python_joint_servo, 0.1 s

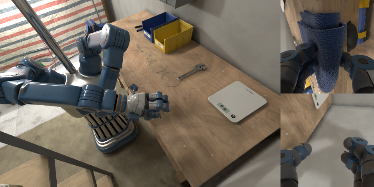R joints -12 66 42 62 141 -17 164, 630 281 240, 45 79 -41, 21 35 91, 50, tips 0 -37 116, 15 35 117, -15 36 117. L joints 12 55 24 114 85 -94 -18, 446 268 8, 11 82 -56, -7 -56 -83, 22, tips 0 20 116, 15 -24 119, -15 -25 118. Torso joints 161. Camera 825 170 642, -58 18 -80, 47 87 -14
right.servo_j([-0.210, 1.155, 0.738, 1.074, 2.454, -0.299, 2.861])
right.gripper.move(0.050)
right.move_thumb(0.000, -0.037, 0.116)
right.move_index(0.015, 0.035, 0.117)
right.move_middle(-0.015, 0.036, 0.117)
left.servo_j([0.211, 0.952, 0.411, 1.987, 1.479, -1.633, -0.307])
left.gripper.move(0.022)
left.move_thumb(0.000, 0.020, 0.116)
left.move_index(0.015, -0.024, 0.119)
left.move_middle(-0.015, -0.025, 0.118)
torso.move(0.161)

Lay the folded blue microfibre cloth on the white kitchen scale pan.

right.servo_j([-0.209, 1.156, 0.740, 1.072, 2.454, -0.300, 2.859])
left.servo_j([0.196, 0.962, 0.404, 1.982, 1.484, -1.652, -0.301])
left.gripper.move(0.010)
left.move_thumb(0.000, 0.011, 0.111)
left.move_index(0.015, -0.016, 0.114)
left.move_middle(-0.015, -0.018, 0.115)
